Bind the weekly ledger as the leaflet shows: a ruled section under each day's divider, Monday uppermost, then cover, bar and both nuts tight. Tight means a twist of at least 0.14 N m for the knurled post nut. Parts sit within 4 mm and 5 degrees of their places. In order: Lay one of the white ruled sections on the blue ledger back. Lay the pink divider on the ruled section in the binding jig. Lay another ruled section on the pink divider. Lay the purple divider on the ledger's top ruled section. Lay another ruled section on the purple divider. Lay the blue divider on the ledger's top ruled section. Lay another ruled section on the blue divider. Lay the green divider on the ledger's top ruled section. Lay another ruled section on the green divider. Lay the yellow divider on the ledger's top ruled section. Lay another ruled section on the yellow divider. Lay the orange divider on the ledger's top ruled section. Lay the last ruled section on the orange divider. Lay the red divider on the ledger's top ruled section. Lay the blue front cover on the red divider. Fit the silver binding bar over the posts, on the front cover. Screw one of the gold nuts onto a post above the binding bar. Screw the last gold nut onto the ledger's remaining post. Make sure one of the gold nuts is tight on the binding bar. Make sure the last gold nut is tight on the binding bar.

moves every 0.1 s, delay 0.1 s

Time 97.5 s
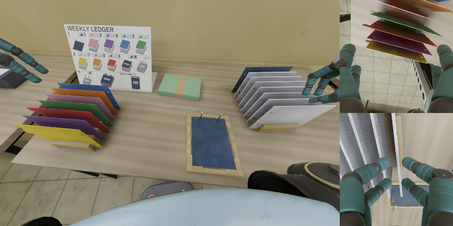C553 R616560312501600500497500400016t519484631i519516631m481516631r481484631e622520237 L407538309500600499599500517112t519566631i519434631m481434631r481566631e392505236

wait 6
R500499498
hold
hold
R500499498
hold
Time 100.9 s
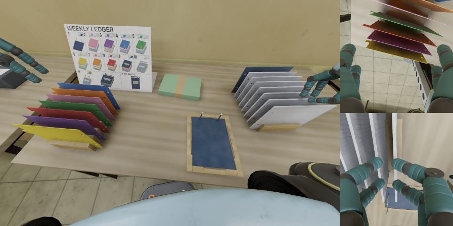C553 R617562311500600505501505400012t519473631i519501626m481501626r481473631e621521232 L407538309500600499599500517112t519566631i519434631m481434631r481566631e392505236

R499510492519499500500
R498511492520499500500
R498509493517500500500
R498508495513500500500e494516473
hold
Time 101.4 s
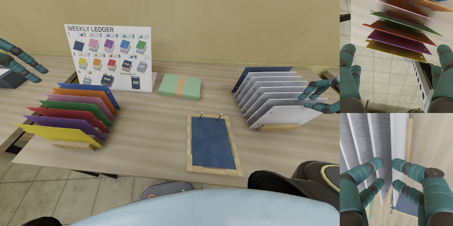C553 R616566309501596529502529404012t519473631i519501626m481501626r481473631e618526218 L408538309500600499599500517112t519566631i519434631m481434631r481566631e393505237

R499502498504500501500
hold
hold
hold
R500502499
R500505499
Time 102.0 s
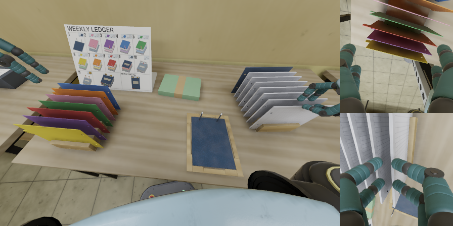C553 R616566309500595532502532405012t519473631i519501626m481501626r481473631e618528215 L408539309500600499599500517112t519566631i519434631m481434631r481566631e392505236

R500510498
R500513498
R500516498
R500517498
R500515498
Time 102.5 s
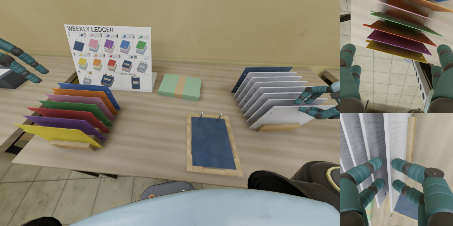C553 R616571308500595532502532405012t519473631i519501626m481501626r481473631e617529215 L408539309500600499599500517112t519566631i519434631m481434631r481566631e392505236

R500511499
hold
hold
R500501499
hold
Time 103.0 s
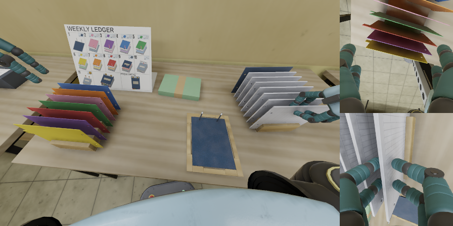C553 R616575308500595532502532405012t519473631i519501626m481501626r481473631e617529214 L408539309500600499599500517112t519566631i519434631m481434631r481566631e392505236

hold
hold
Rt500513501i500496497m500496497r500507502
Rr500508501
Rt500515499i500496497m500496497r500509500
Rt500517497i500497498m500497498r500511499
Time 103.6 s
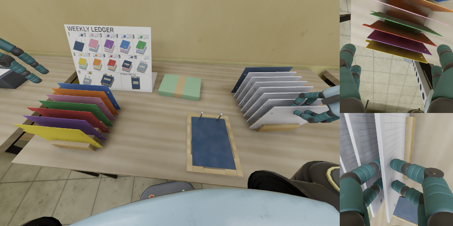C553 R616575308500595532502532405000t519482633i519499625m481499625r481479632e617529214 L408539309500600499599500517112t519566631i519434631m481434631r481566631e392505236

Rt500518495i500495496m500495496r500511498
Rt500516495i500493494m500493494r500511497
Ri500490494m500491494r500513496
Ri500488492m500488492
hold
hold
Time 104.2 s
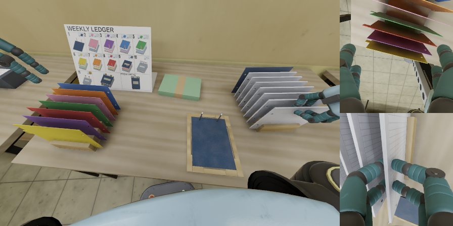C553 R616575308500594533502533406000t519486633i519500624m481500624r481485632e617529214 L408539309500600499599500517112t519566631i519434631m481434631r481566631e392505236

R500497498
R500493498
R500487499
R500479499
R499472499
R499468499
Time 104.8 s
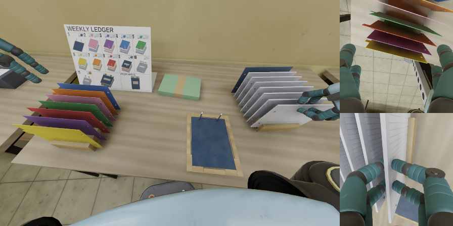C553 R616570309500595533502533405000t519486633i519500624m481500624r481485632e617528215 L408539309500600499599500517112t519566631i519434631m481434631r481566631e392505236

R499466500
R500466499e503498508
R500471499
R500478498i500496498m500497499
R499487499i500493498m500495499
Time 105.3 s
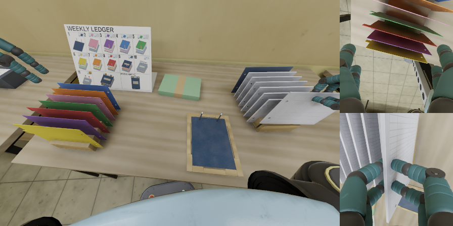C553 R617557309500595532502532405000t519487633i519500624m481499624r481485632e618527217 L408538309500600499599500517112t519566631i519434631m481434631r481566631e392505236

Ri500491497m500493498
Ri500491496m500491496
Ri500490495m500490494
Ri500489494m500489493
hold
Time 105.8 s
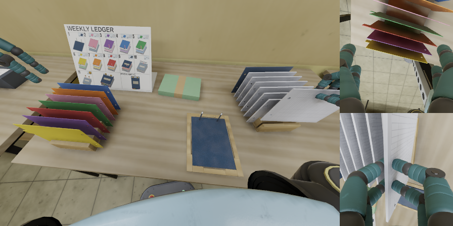C553 R616556309500595532502532405000t519487633i519501625m481499624r481485633e618527218 L408538309500600499599500517112t519566631i519434631m481434631r481566631e392505236

R499499498500501500500
R497499498499502501500
R493500497497504503500
R487501496494506506500
R483501495492509509500
R480502494491511511500
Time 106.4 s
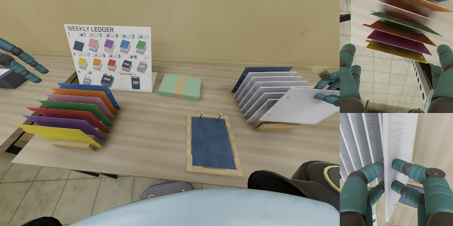C553 R614556308498596529496529404000t519487633i519501625m481499624r481485633e618525219 L408538309500600499599500517112t519566631i519434631m481434631r481566631e392505236

R480502494490512511500
R480502494490512511500
R480502494490512512500
R479502494490512512500
R479502494490512512500
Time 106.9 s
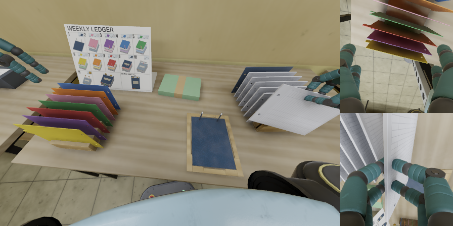C553 R606558306487598517477514404000t519487633i519501625m481499624r481485633e619523223 L408538309500600499599500517112t519566631i519434631m481434631r481566631e392505236

R479502494490511512500
R480502494490511512500
R481502494490512512500
R482503494490512512500
R483504495490512512500
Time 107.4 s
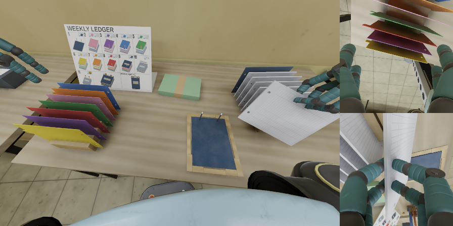C553 R598559304473596507461496408000t519487633i519501625m481499624r481484633e619521225 L408538309500600499599500517112t519566631i519434631m481434631r481566631e392505236

R483505495490512512500
R484504496490512512500
R484504496490512511500
R484504497490512511500
R484505496489512511500
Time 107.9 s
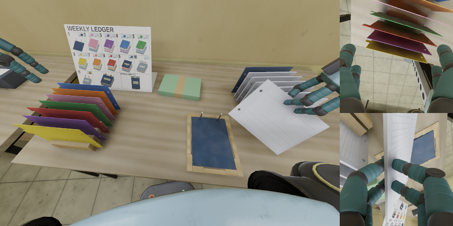C553 R591561303459591500448476418000t519487633i519501625m481498624r481484633e619520227 L408538309500600499599500517112t519566631i519434631m481434631r481566631e392505236

R484505496490512512500
R484505496490512512500
R484505497490512512500
R484504497490511512500
R483504497490511512500
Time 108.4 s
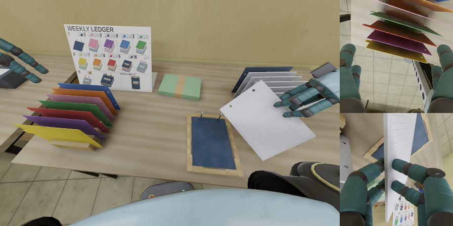C553 R585563302445583495441457432000t519487633i519501625m481498624r481484633e619520227 L408538309500600499599500517112t519566631i519434631m481434631r481566631e392505236

R483504496490512512500
R483505495490512512500
R484505495490512511500
R484504496490512511500
R485504496490512511500
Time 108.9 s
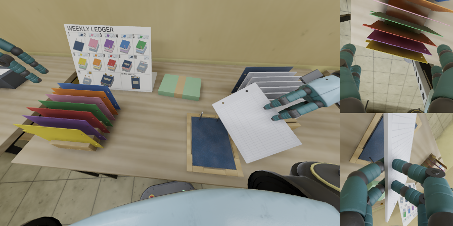C553 R578565300431572494440439449000t519487633i519501625m481498624r481484633e619520227 L408538309500600499599500517112t519566631i519434631m481434631r481566631e392505236

R485505497490512512500
R484505496490512512500
R484505495490512512500
R484505495490512511500
R484506495490512511500
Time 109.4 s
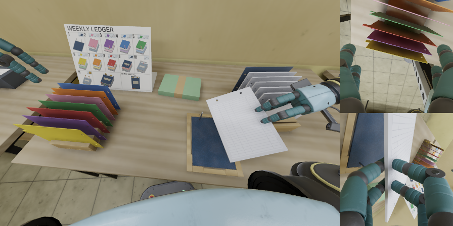C553 R571567299420560498444424468000t519487633i519501625m481498624r481484633e618520225 L408538309500600499599500517112t519566631i519434631m481434631r481566631e392505236

R484510495490512511500
R484516495490512512500
R484523494490512512500
R484528494491511511500
R486528495492510509500e505508503
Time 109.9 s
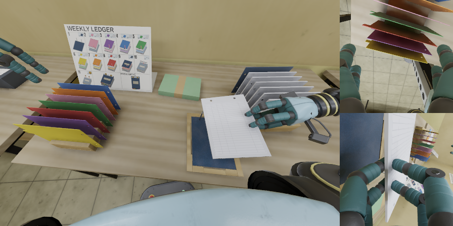C553 R565573298412546504453412488000t519487633i519501625m481498624r481484633e618520224 L408538309500600499599500517112t519566631i519434631m481434631r481566631e393505236

R488523496494508507500
R492515497496505504500
hold
hold
hold
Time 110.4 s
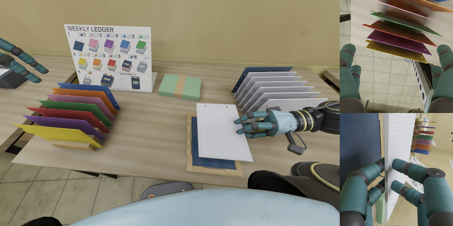C553 R561581297409540509460408498000t519487633i519501625m481498624r481484633e620522225 L408538309500600499599500517112t519566631i519434631m481434631r481566631e392505236

R500500499
hold
R500500499
R500503499499500501500
R500507499499500502500
R500513500499500504500
R501518501499499505500
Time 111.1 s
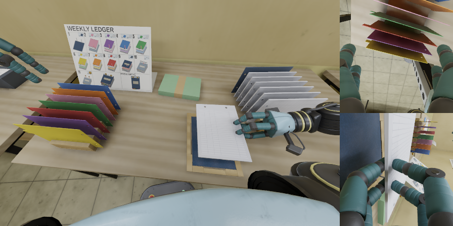C553 R561582297408539509461408499000t519487633i519501625m481498624r481484633e621523227 L408538309500600499599500517112t519566631i519434631m481434631r481566631e393505236

R501518501498499504500
R501515501498499503500
R500509500
R500504499500500501500
hold
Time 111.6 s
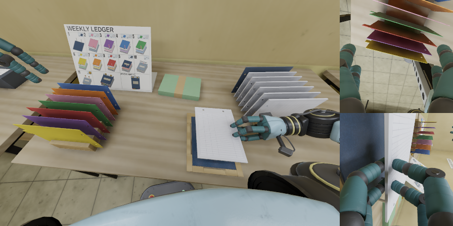C553 R561588298406535507465406500000t519487633i519501625m481498624r481484633e623526231 L408538309500600499599500517112t519566631i519434631m481434631r481566631e392505236

R500500499
hold
hold
R500500499
R499501498
R499503498500499500500
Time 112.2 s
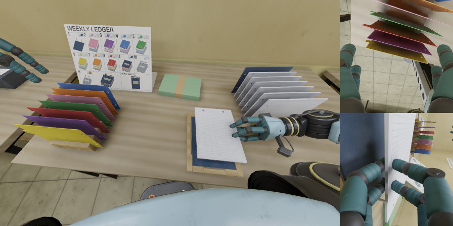C553 R561589298406534507465406500000t519487633i519501625m481498624r481484633e623526231 L408538309500600499599500517112t519566631i519434631m481434631r481566631e392505236

R499505499
R500506499
R500507499
R501506499
hold
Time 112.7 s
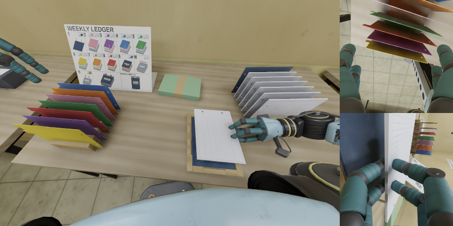C553 R561591298406534506465406500000t519487633i519501625m481498624r481484633e624527233 L408538309500600499599500517112t519566631i519434631m481434631r481566631e392505236

R500502499
R500501499
hold
hold
hold
R500500499
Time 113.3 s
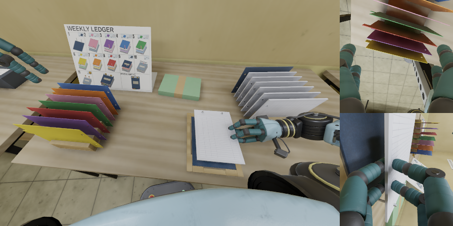C553 R561592298406535506465406500000t519487633i519501625m481498624r481484633e624528234 L408538309500600499599500517112t519566631i519434631m481434631r481566631e392505236

R499502499
R499504499499500499500
R499506500498500498500
R500507500498500497500
R500507500497500497500
R500508500497500497500
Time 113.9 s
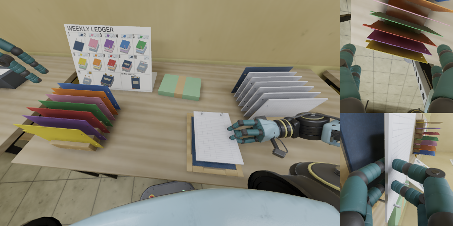C553 R561595298407537505463407502000t519487633i519501625m481498624r481484633e625528235 L408538309500600499599500517112t519566631i519434631m481434631r481566631e392505236

R500507500497500497500
R500506499
R499504499499500498500
hold
R499501499
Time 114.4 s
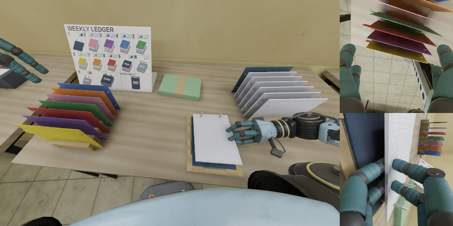C553 R561597298409540504460408505000t519487633i519501625m481498624r481484633e625528237 L408538309500600499599500517112t519566631i519434631m481434631r481566631e392505236

R500500499
hold
hold
Rt500487499i500500502m500505504r500492500
Rt500491497i500498501m500506504r500493499
Rt500492497i500498502m500508505r500494499
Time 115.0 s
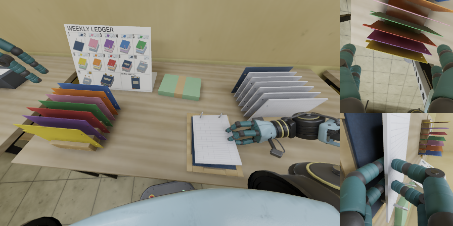C553 R561597298409540504460409505005t519479632i519500626m481501626r481479633e625528237 L408538309500600499599500517112t519566631i519434631m481434631r481566631e392505236

Rt500490496i500501501m500504502r500494498
Rt500486499m500499500r500494500
Rt500481500m500497498r500496501
Rt500488503r500498502
Rt500502503r500501502
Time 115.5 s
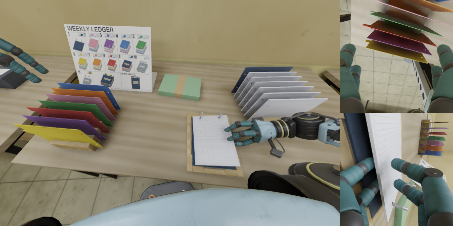C553 R561597298409540504460409505025t519459631i519501627m481502627r481471633e625528237 L408538309500600499599500517112t519566631i519434631m481434631r481566631e392505236

Rt500511503r500504502
Rt500515501r500508501
Rt500507500r500510499
Rt500501499r500508498
Rr500502498
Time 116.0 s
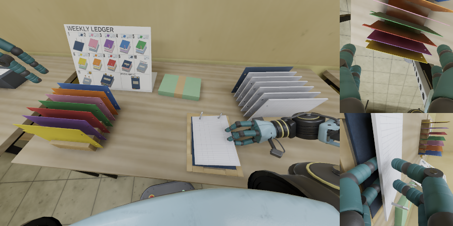C553 R561597298409540504460409505013t519472633i519501627m481502627r481476634e625528237 L408538309500600499599500517112t519566631i519434631m481434631r481566631e392505236

Rt500498500r500497498
Rr500494498
Rr500494498
Rr500498498
R501499499r500502500
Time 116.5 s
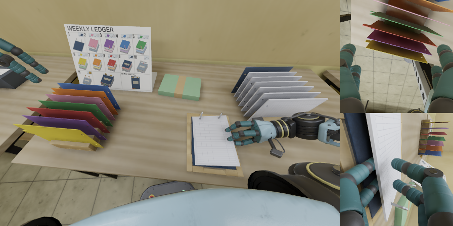C553 R561597298409540504460409505015t519469633i519501627m481502627r481469632e625528237 L408538309500600499599500517112t519566631i519434631m481434631r481566631e392505236

R503499499t500500499r500504501
R506498498r500504501
R509498497t500501499r500505501
R512497497r500508501
R513498497r500508501
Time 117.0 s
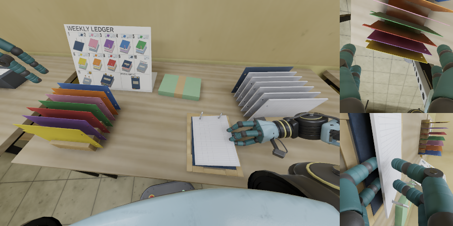C553 R563597298409540504460409505015t519470632i519501627m481502627r481472633e625527236 L408538309500600499599500517112t519566631i519434631m481434631r481566631e392505236

R515498498t500500501r500509500
R516499498r500508498
R514500498r500504498
R511500498r500498498
Rt500501499r500495499
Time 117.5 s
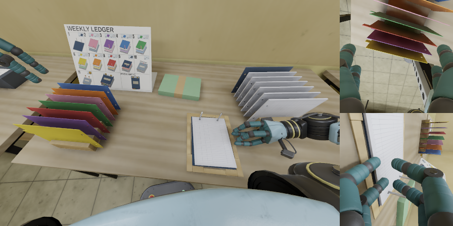C553 R569597297409540504460409505015t519470633i519501627m481502627r481479632e624526235 L408538309500600499599500517112t519566631i519434631m481434631r481566631e392505236

Rt500502499r500495499
R501500499t500502499
Rt500502499r500498499
hold
hold
R502493498
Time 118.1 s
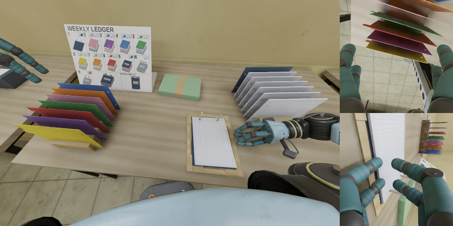C553 R570597297409540504460409505012t519473631i519501627m481502627r481474631e624526235 L408538309500600499599500517112t519566631i519434631m481434631r481566631e392505236

R504485498e497497491
R508474498501498499500
R512467499503496497500
R513466502505493494500
R514469504508491492500
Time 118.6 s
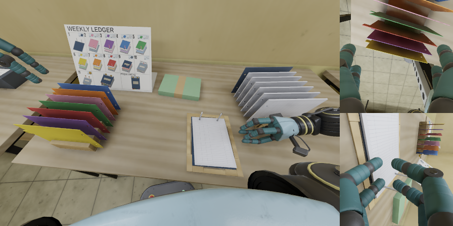C553 R573588297410543502457410502011t519473631i519501627m481502627r481473631e622524231 L408539309500600499599500517112t519566631i519434631m481434631r481566631e392505236

R513474505510488490500
R513477506512486489500
R513479506513485488500
R512480506513485488500
R512480505513486487500
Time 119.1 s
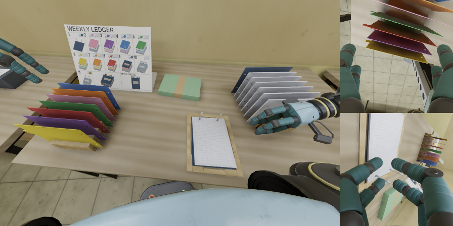C553 R578579299418557494445419479011t519473631i519501627m481502627r481473631e621522230 L408539309500600499599500517112t519566631i519434631m481434631r481566631e392505236

R512480505513486487500
R513480504513486487500
R513480505513485488500
R513480505512485488500
R512480506512485488500
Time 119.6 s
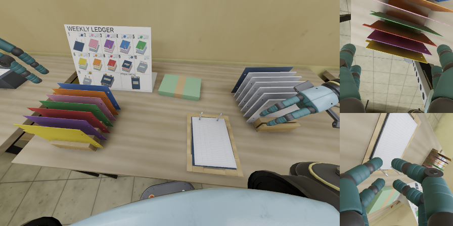C553 R584571302431572490439435455011t519473631i519501627m481502627r481473631e621521231 L408539309500600499599500517112t519566631i519434631m481434631r481566631e392505236

R512481505512485487500e502503504
R511481505513485487500
R512481504513485487500
R512481504513486487500
R514482505513486487500
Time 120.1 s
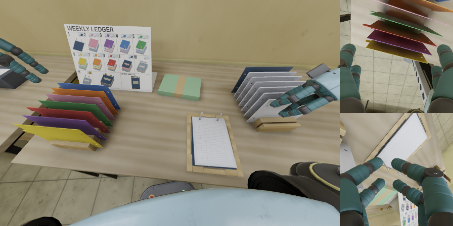C553 R589563304447584491441456433011t519473631i519501627m481502627r481473631e622522232 L408538309500600499599500517112t519566631i519434631m481434631r481566631e392505236

R514484506513485487500
R516488507513485488500
R517493507512485488500
R519497507512486487500
R520499506513486487500
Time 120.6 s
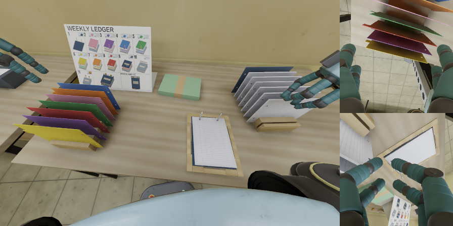C553 R596559307464593498450478416012t519473631i519501627m481502627r481473631e622522233 L408538309500600499599500517112t519566631i519434631m481434631r481566631e393505236

R520500507513485487500
R520500507513485487500
R520501507513485487500
R520502507513486487500
R520502507513486486500
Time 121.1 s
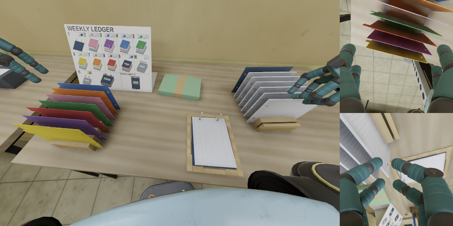C553 R604559311480598509467502406012t519473631i519501627m481502627r481473631e622523231 L408538309500600499599500517112t519566631i519434631m481434631r481566631e392505236

R519502507513485486500
R520501508513485486500
R520502508513485487500
R520503507512486488500
R519505506512487488500
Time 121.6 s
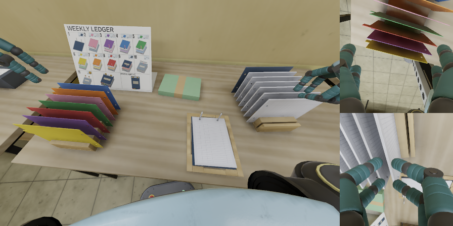C553 R612560314494597523489522403012t519473631i519501627m481502627r481473631e622525227 L408538309500600499599500517112t519566631i519434631m481434631r481566631e392505236

R515510505510490490500
R511514504507493493500
R506515502504496496500
R502512500
R500508499
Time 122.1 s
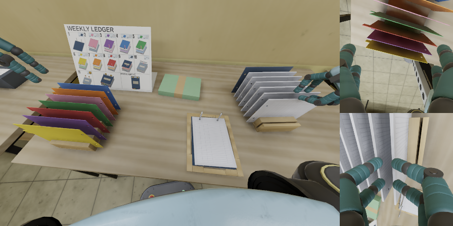C553 R617565316500595532501532405012t519473631i519501627m481502627r481473631e621527224 L408538309500600499599500517112t519566631i519434631m481434631r481566631e392505236

hold
hold
hold
hold
L500501500500498500500t500488500i500512500m500512500r500488500
L501502501500494500500
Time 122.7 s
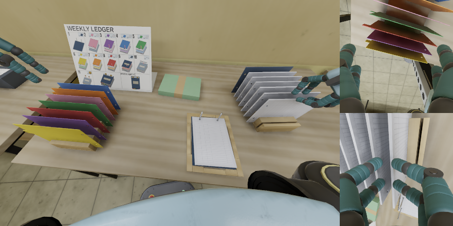C553 R617566316501595532501532405012t519473631i519501627m481502627r481473631e621527223 L408538309500600499598500517110t519563632i519436631m481436631r481564631e393505236

L502505504500489500500t500489500i500511500m500511500r500489500
L503507506500484500500t500489500i500511500m500511500r500489500
L504509508500480500500t500489500i500511500m500511500r500489500
L504510509501478500500t500489500i500511500m500511500r500489500
L504510509501477500500t500489500i500510500m500510500r500490500
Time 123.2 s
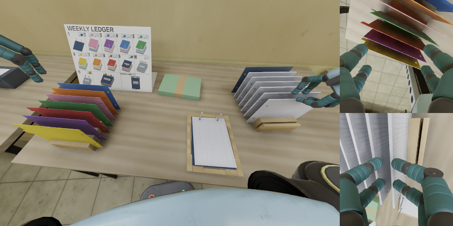C553 R617566316501595532501532405012t519473631i519501627m481502627r481473631e621527223 L409541312500600499593500538073t519544631i519455632m481455631r481545631e394503238

L504510509501477500500t500489500i500511500m500511500r500489500
L505510509501476500500t500489500i500511500m500511500r500489500
L505510509500476500500t500488500i500511500m500511500r500489500
L505511509500476500500t500488500i500512500m500512500r500488500
L505511509500477500500t500487499i500512499m500512499r500488499e502501509
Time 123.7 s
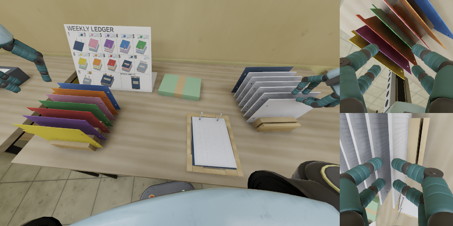C553 R617566316501595532501532405012t519473631i519501627m481502627r481473631e621527223 L411546316500600499576500565039t519525632i519470632m481470632r481530632e397501241

L505512509501477500500t500487499i500513499m500513499r500487499e499504510
L504511509501476500500t500494500i500513500m500513500r500487500
L504511509501476500500t500495500i500511500m500511500r500489500e498505510
L504511509501476500500t500497500i500505500m500505500r500495500
L504511509500477500500t500497499i500504499m500504499r500496499e499506511
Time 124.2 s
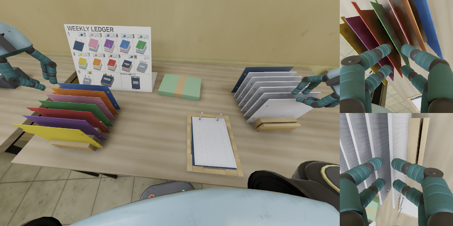C553 R617566316501595532501532405012t519473631i519501627m481502627r481473631e621527223 L412550319500600500551500586010t519513631i519487631m481487631r481513631e397502245

L504511509500477500500t500491497i500512495m500512495r500488495e499506511
L504511509500477500500t500497499i500505498m500505498r500495498e498508512
L504512509501477500500t500494498i500510496m500510496r500490496
L504514508501479500500t500504502i500495502m500496502r500504502e497507509
L503518506501483500500e495509509
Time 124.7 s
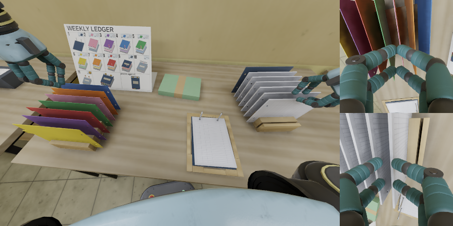C553 R617566316501595532501532405012t519473631i519501627m481502627r481473631e621527223 L414555323500600500521500598000t519508630i519493629m481493629r481507629e397504249

L503522504500489500500
L502525501500494499500
L501522500i500499501
L500516498
L499509498
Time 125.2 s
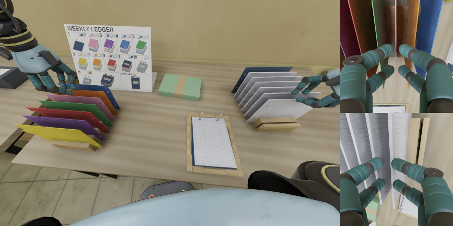C553 R617566316501595532501532405012t519473631i519501627m481502627r481473631e621527223 L415564324500600500511500599007t519511631i519488631m481489631r481511631e395508251

hold
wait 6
L499499498
hold
hold
hold
